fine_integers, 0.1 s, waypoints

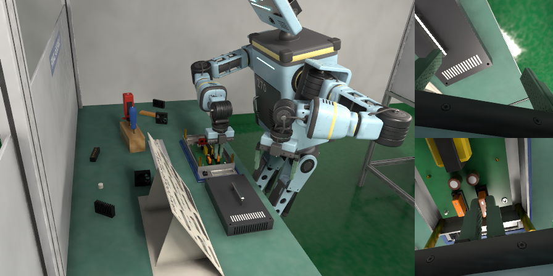R 341 118 58, 0 0 -100, -100 0 0, 8. L 262 451 184, 1 1 -100, -74 68 0, 110. Base. Camera 790 1318 806, -28 -84 -46, -96 29 6
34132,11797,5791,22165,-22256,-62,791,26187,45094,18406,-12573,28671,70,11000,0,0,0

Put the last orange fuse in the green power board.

34220,11792,5420,22184,-22193,-163,0,26249,45100,18402,-12573,28671,71,11000,52,40,3
